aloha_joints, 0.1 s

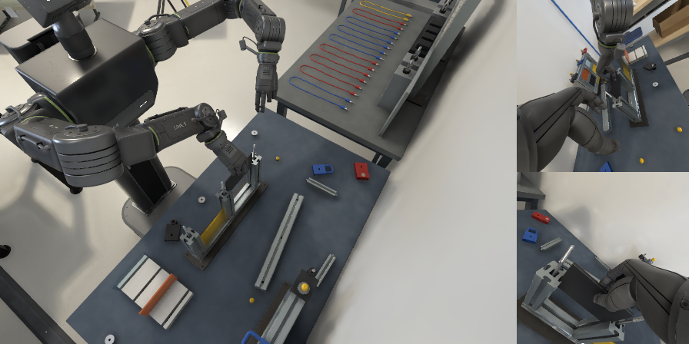R joints 114 3 -117 109 64 -71 115, 475 71 247, 7 1 -100, 100 -1 7, 2, tips 13 34 104, 18 49 105, 4 49 104, -8 34 56, -18 33 50. L joints 106 81 -92 118 113 -66 -24, 426 267 343, 0 0 -100, -49 87 0, 54, tips 13 -6 105, 20 -73 105, 6 -73 105, -9 -34 55, -18 -33 50. Torso joints 721. Base. Camera 752 -269 965, -26 44 -86, 83 55 2
[1.852, 1.416, -1.610, 2.066, 1.976, -1.159, -0.427, 0.67, 0.013, -0.006, 0.105, 0.020, -0.073, 0.105, 0.006, -0.073, 0.105, -0.009, -0.034, 0.055, -0.018, -0.033, 0.050, 1.993, 0.058, -2.038, 1.894, 1.111, -1.232, 1.999, 0.03, 0.013, 0.034, 0.104, 0.018, 0.049, 0.105, 0.004, 0.049, 0.104, -0.008, 0.034, 0.056, -0.018, 0.033, 0.050, 0.721, 0.000, 0.000, 0.000]

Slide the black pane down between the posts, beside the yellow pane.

[1.853, 1.416, -1.609, 2.066, 1.977, -1.160, -0.427, 0.68, 0.012, -0.005, 0.105, 0.020, -0.072, 0.105, 0.006, -0.072, 0.105, -0.009, -0.034, 0.055, -0.018, -0.033, 0.050, 1.908, 0.018, -2.112, 1.871, 1.007, -1.208, 2.079, 0.00, 0.013, 0.042, 0.101, 0.017, 0.045, 0.104, 0.004, 0.046, 0.103, -0.009, 0.034, 0.055, -0.018, 0.033, 0.049, 0.721, 0.000, 0.000, 0.000]
